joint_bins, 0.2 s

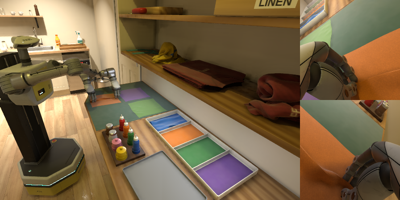R joints 109 5 -97 85 -88 97 -25, 453 120 15, 0 0 -100, 55 -83 0, 10, tips 17 39 133, 25 66 134, 6 65 134, -11 43 70. L joints 40 50 -30 113 69 -75 1, 637 206 15, 0 -1 -100, -61 79 -1, 0, tips 19 -50 129, 25 -64 134, 6 -59 131, -11 -43 68. Torso joints 579. Base. Camera 982 -1161 699, -2 89 -46, 100 3 2

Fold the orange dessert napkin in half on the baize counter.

128 128 128 128 128 128 128 0 130 149 121 127 117 125 128 119 124 128 128 125 128 128 128 128 128 128 128 0 129 126 128 128 130 127 128 130 128 128 128 127 128 128 128 128
